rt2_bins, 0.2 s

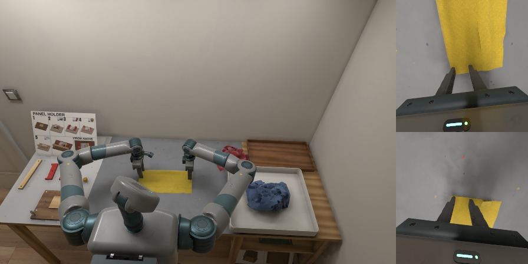R 610 -154 18, 0 0 -100, -100 -2 0, 42. L 602 151 17, 0 0 -100, -100 -4 0, 42. Base. Camera -354 -232 1349, 71 2 -70, 5 -100 2

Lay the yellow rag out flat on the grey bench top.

0 128 127 126 128 128 128 171 128 129 127 128 128 128 172 128 128 128
